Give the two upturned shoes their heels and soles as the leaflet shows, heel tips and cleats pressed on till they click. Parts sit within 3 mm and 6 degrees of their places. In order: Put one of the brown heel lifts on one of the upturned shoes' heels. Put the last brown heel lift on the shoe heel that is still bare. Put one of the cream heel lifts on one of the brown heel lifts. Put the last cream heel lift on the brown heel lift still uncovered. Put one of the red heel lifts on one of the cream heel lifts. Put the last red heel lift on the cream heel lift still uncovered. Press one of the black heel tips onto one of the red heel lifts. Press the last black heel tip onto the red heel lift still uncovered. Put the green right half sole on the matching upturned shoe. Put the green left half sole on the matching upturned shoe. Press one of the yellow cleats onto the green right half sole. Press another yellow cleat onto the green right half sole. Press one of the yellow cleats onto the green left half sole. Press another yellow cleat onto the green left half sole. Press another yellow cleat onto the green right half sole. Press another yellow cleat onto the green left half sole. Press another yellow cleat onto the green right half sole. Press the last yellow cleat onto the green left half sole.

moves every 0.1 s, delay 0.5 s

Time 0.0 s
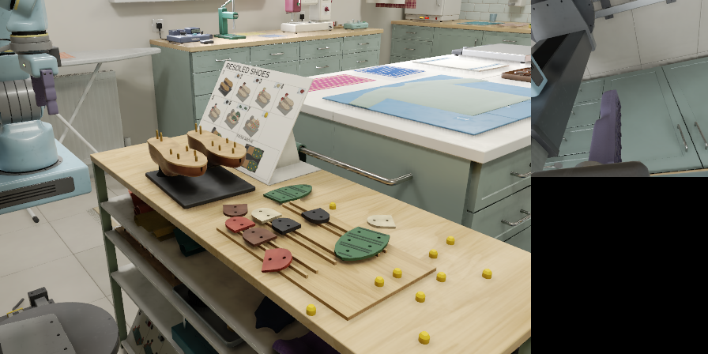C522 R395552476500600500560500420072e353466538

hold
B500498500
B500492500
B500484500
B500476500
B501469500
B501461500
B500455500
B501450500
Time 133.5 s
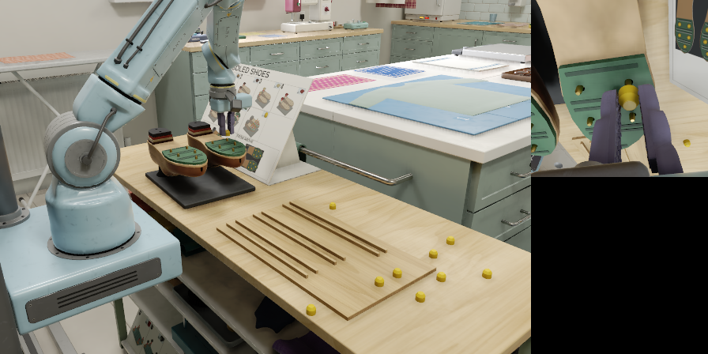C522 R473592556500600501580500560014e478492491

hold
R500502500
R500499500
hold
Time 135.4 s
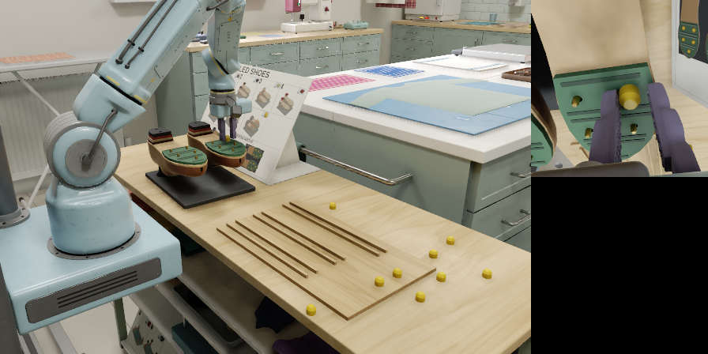C522 R473595556500600501580500560021e478492491

R534494477
R540499471e513501473
R543503470e516504473
R543507470e516506476
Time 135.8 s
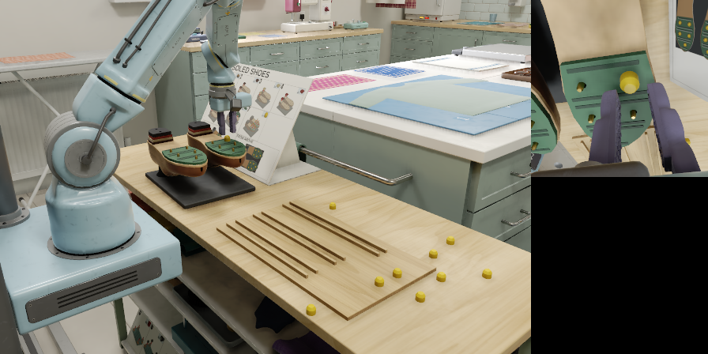C522 R474589555500600501580500560021e477489487

R542509471e515507478
R543511471e516509479
R542514471e517512481
R540517472e517514483
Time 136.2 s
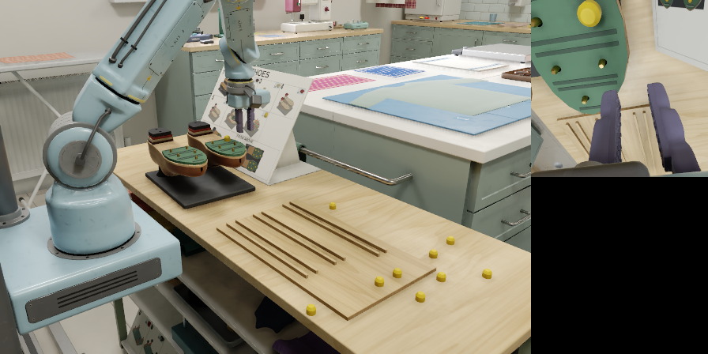C522 R490587544500600501580500560021e482489476

R540520472e519517484
R539523474e520519486
R536528475e520522488
R532531478e520524490
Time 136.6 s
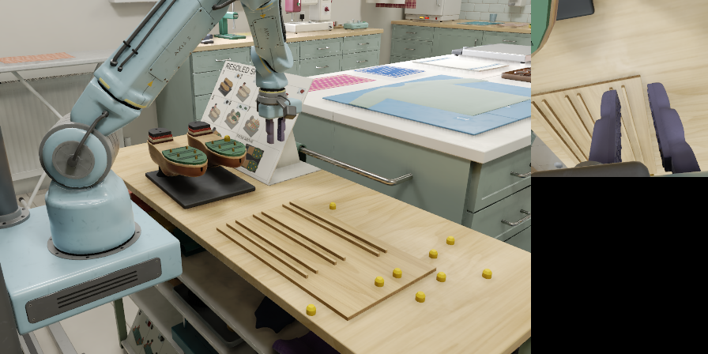C522 R509592531500600501580500560021e489493466

R527534482e519525493
R519530487e516522497
R511523492
R506514496
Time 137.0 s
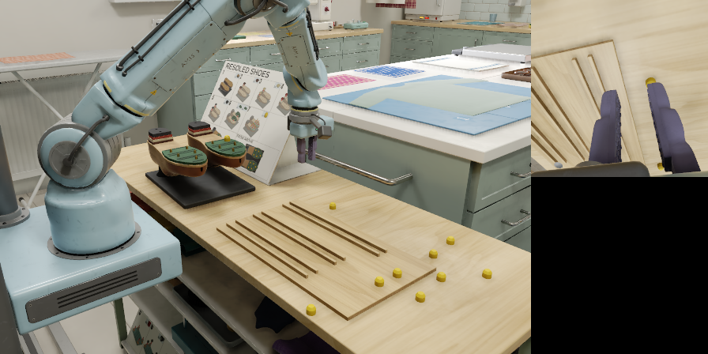C522 R526601519500600500580500560021e498502460

hold
R500500500
hold
hold
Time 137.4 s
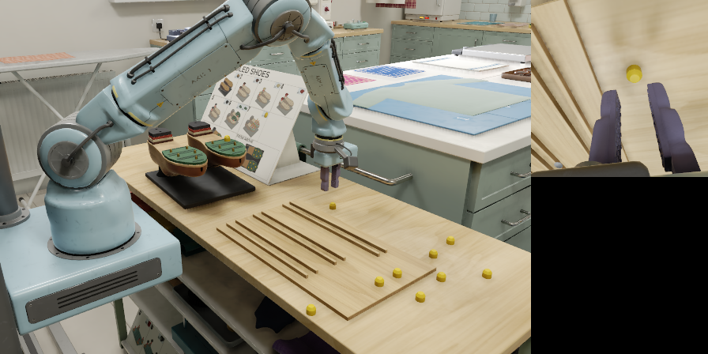C522 R537615511500600500580500560021e505511457

R500505500
R499509499
R499511499
R500510500
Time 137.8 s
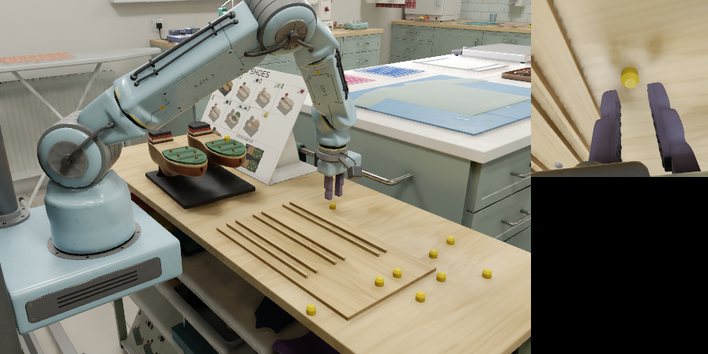C522 R538617511500600500580500560021e506512458

R500509501
R500507500
R500504500
hold
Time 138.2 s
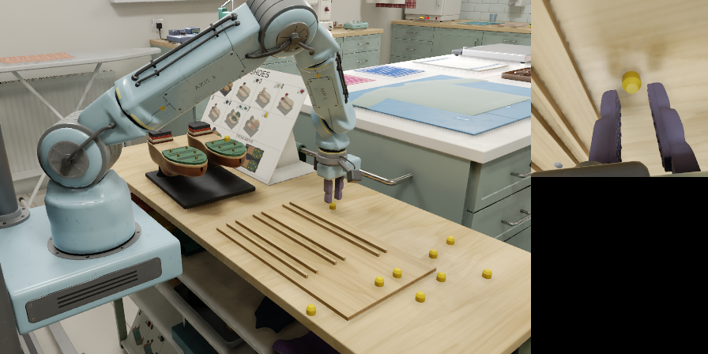C522 R537620511500600500580500560021e507514458

hold
hold
R500500500500500500479
hold
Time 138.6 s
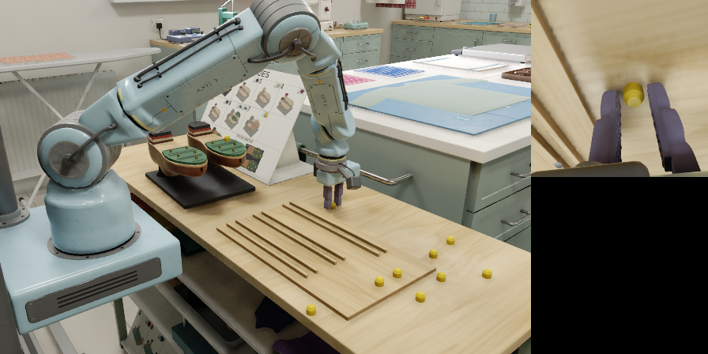C522 R537624511500600500580500560021e508516459

hold
hold
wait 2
R500498500
R500494500
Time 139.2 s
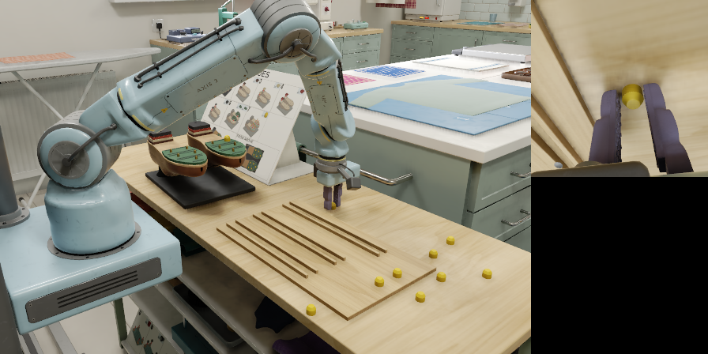C522 R537624511500600500580500560015e508516459

R499487500
R497480501
R495478503
R494481503
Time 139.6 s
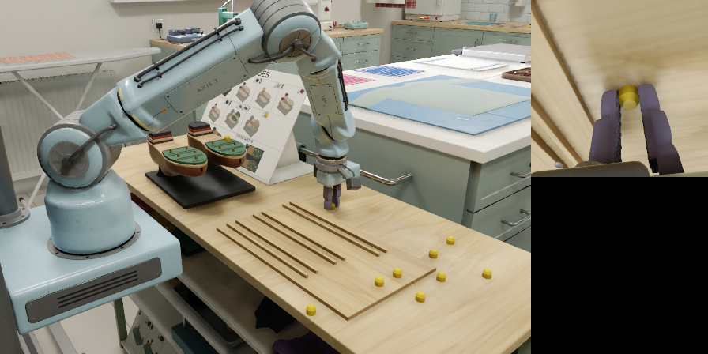C522 R537624511500600500580500560015e508516459

R495488502
hold
R499500501
hold
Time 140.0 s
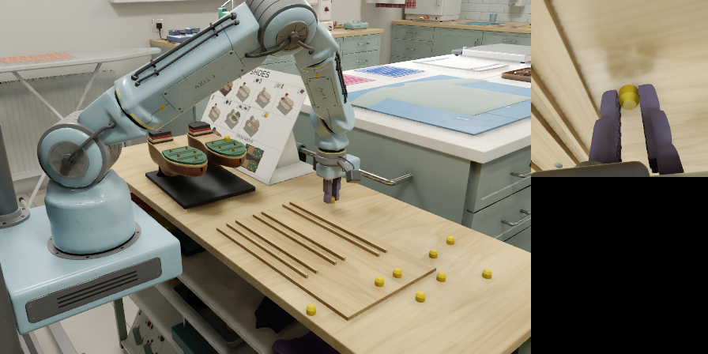C522 R536617511500600500580500560015e504510458

hold
hold
R494494503
R486488507
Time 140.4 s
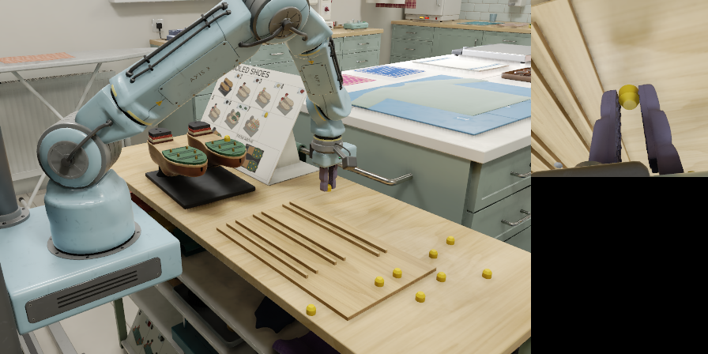C522 R535612512500600500580500560015e503508458

R475482513
R467478518e484481508
R462476521e481479510
R459476522e479479513
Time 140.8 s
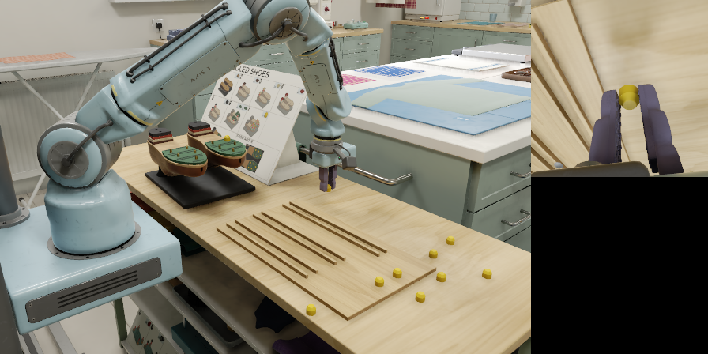C522 R534612513500600500580500560015e502507458

R457477523e479480514
R457479523e479482514
R456481523e479484515
R456482524499501500500e479485516
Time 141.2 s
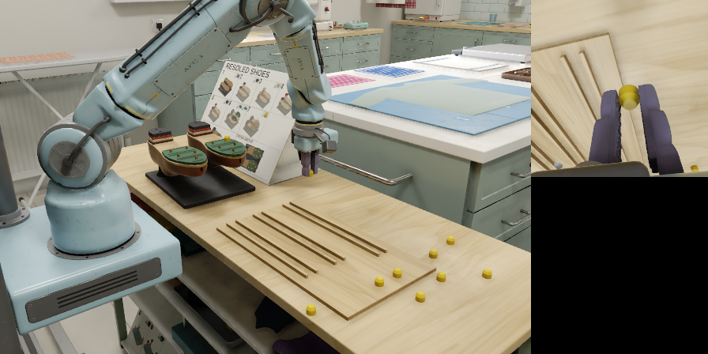C522 R520602520500600501580499560015e495499462

R455483524
R455486524
R454490525
R455494525
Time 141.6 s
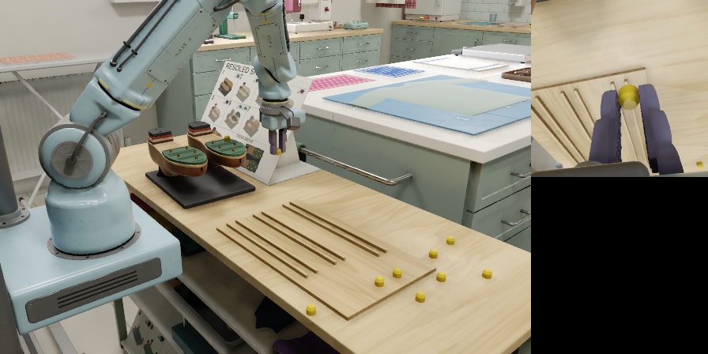C522 R501593530500600501580499560015e485490468

R460501522
R465508519
R475512514
R486512508
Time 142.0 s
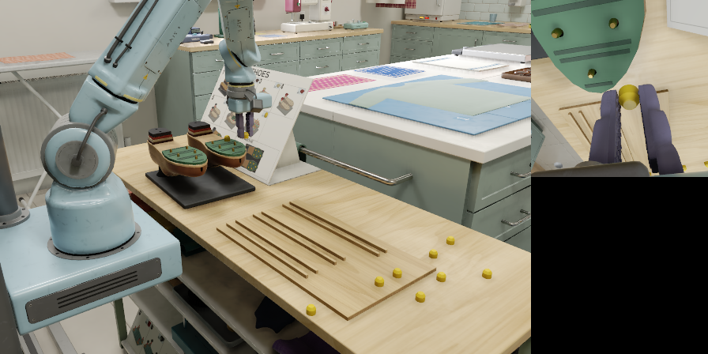C522 R481586541500600500580500560015e476485477

R494508503
hold
hold
hold
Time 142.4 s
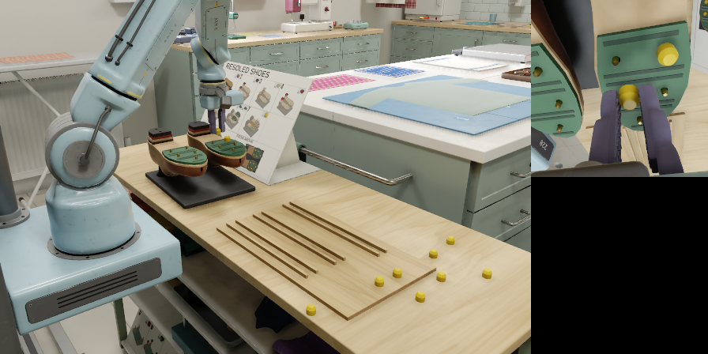C522 R466589550500600500580500560015e472486487

R500501500500499500500
R500503499
R500504499
R500505500
R500506501
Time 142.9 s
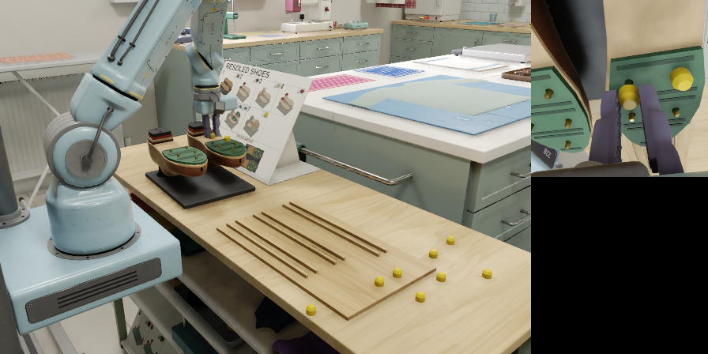C522 R464591551500600500580500560015e472487489

R501507500
R501506500e506505502
R500506500
hold
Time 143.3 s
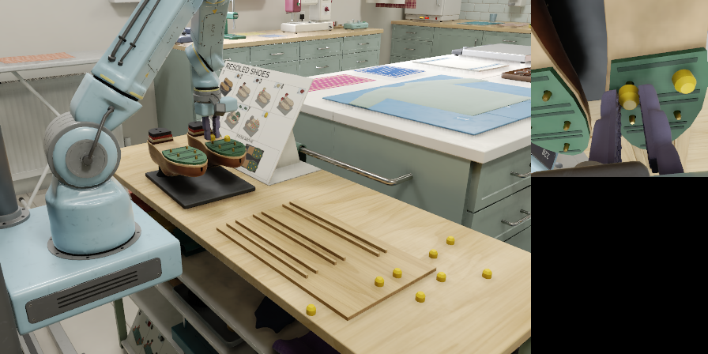C522 R464593550500600500580500560015e473488489

R500504500
hold
hold
R500501500
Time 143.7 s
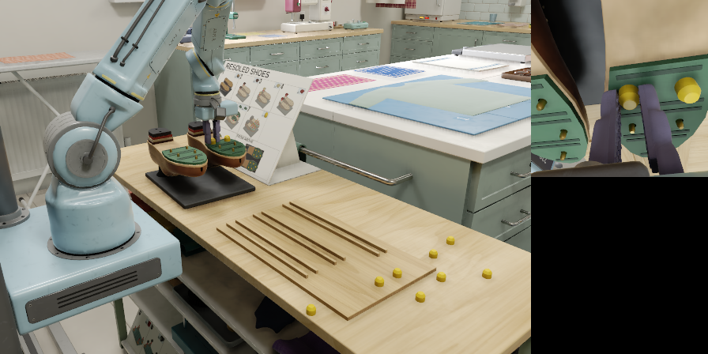C522 R464595550500600500580500560015e474489490

R500499500
R500498500
hold
hold
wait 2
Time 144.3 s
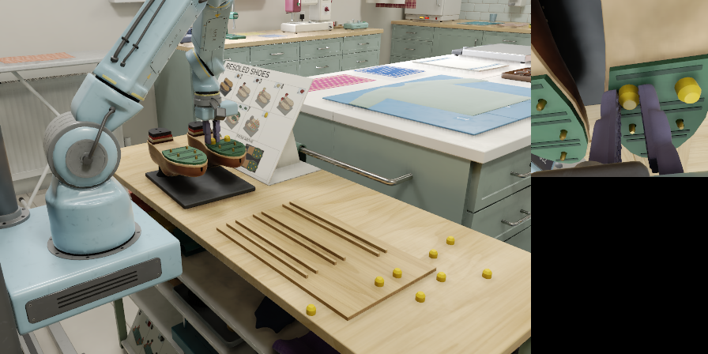C522 R464595550500600500580500560015e474489490

R500498500500500500515
R500498500500500500508
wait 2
R500499500
R499498499
R499494499
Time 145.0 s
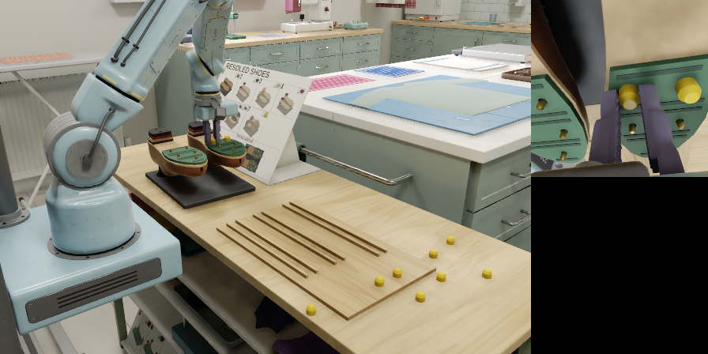C522 R464594550500600500580500561023e474489490

R500488499
R505485496
R514487491
R524491485
R535494478
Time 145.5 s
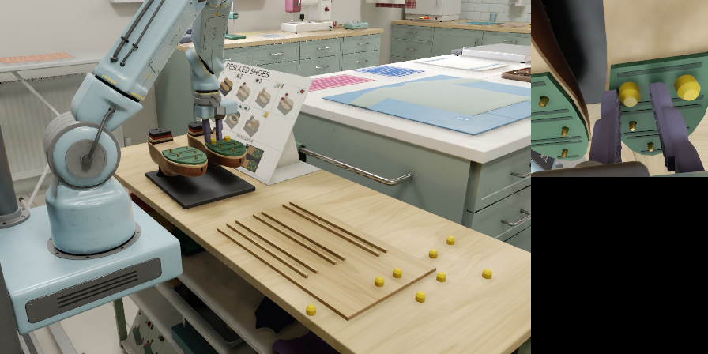C522 R464594550500600500580500560023e474488489

R541497473
R543499472
R544500472
R544501472e514505474
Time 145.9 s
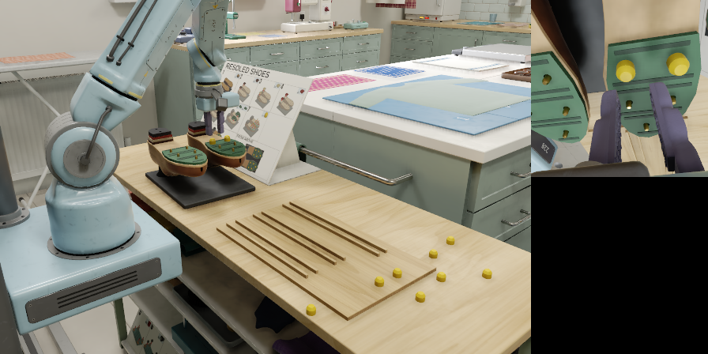C522 R468588547500600500580500561023e473485482

R543502472e515507475
R543502472
R544503472
R545504472
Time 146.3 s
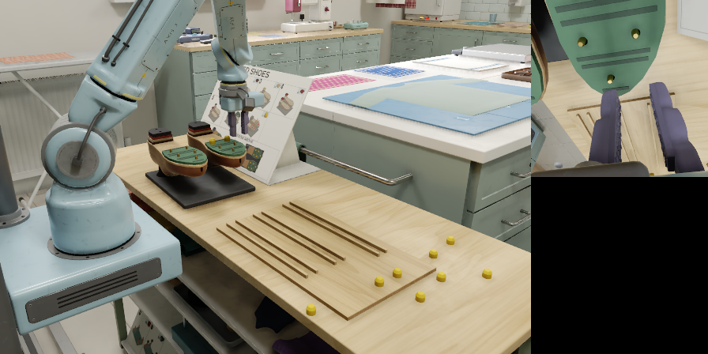C522 R486586536500600500580500561023e478485470

R544505472
R543506472
R543506473
R543506473e517517481
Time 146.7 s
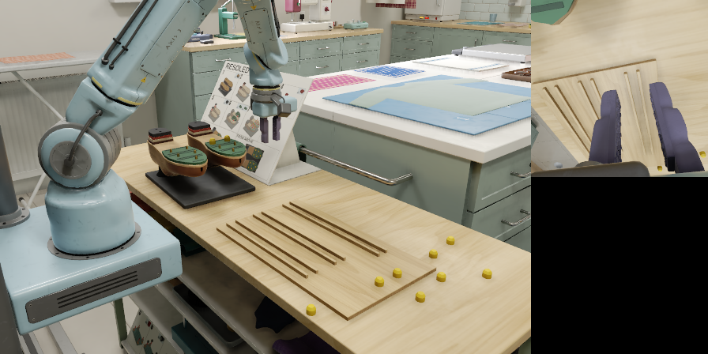C522 R506587523500600500580500560023e484488460

R543507473e517519482
R544509472
R543509473
R544510473
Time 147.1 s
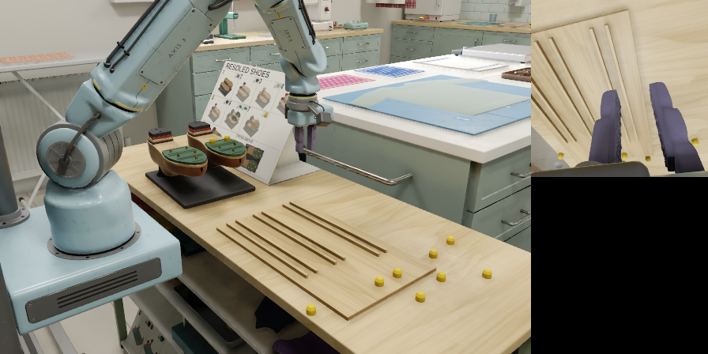C522 R525590510500600500580500560023e490493452

R543512473
R543513472
R542514473501500500500
R542516474
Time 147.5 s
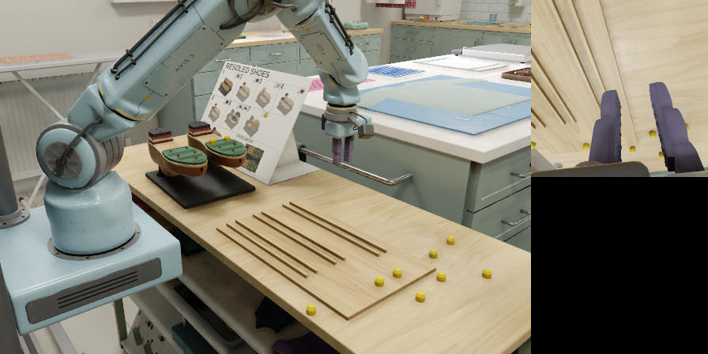C522 R545593498500600500580500560023e498502445

R542518474
R540520475e519537498
R538523476e518540500
R535527478e516541505
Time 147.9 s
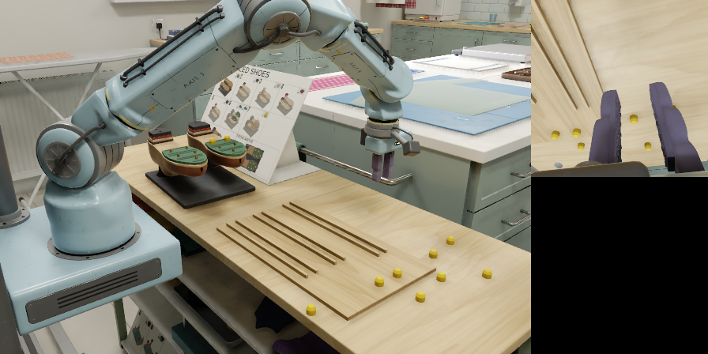C522 R564598485500600500580500560023e505513442

R527525485e513537507
R517519491
R508511495
R503505498
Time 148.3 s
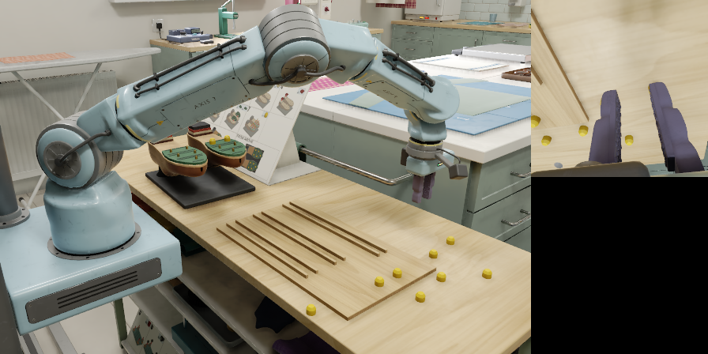C522 R582607474499600500580500560023e513529441

hold
hold
hold
hold
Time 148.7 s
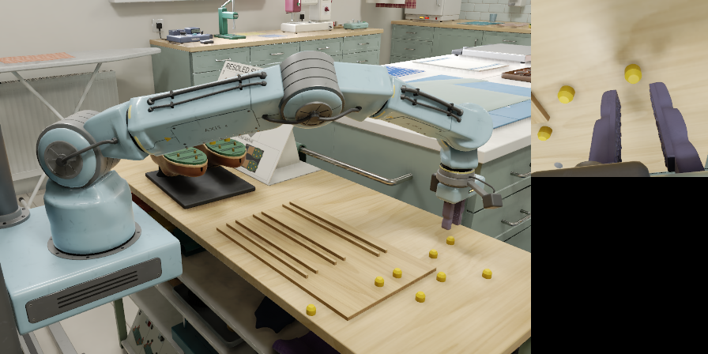C522 R592616467499600500580500560023e518542443

R499505502
R498510503
R499512502
R500511501
R500510500
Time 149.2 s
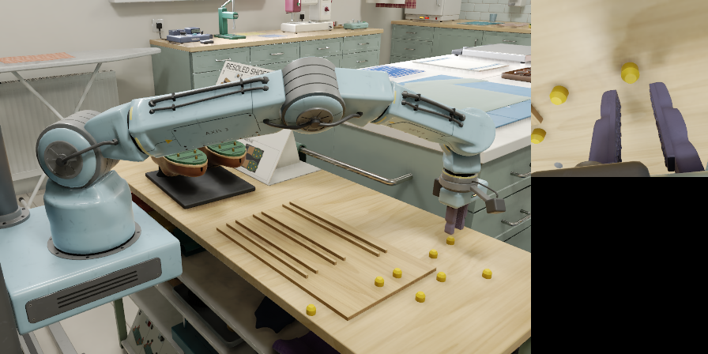C522 R592617467500600500580500560023e518542443

R500508500
hold
hold
R500500500
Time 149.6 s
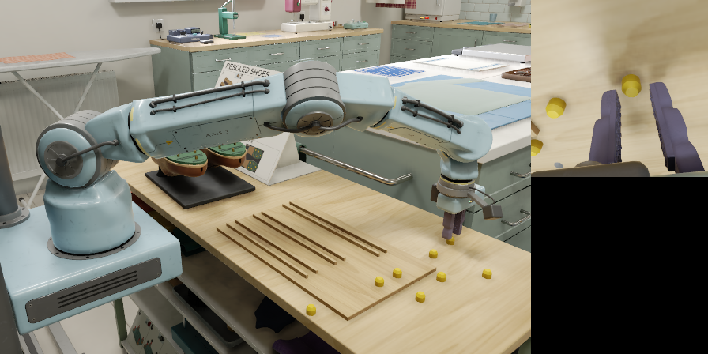C522 R592622468500600500580500560023e518544444

hold
R500500500500500500477
hold
hold
hold
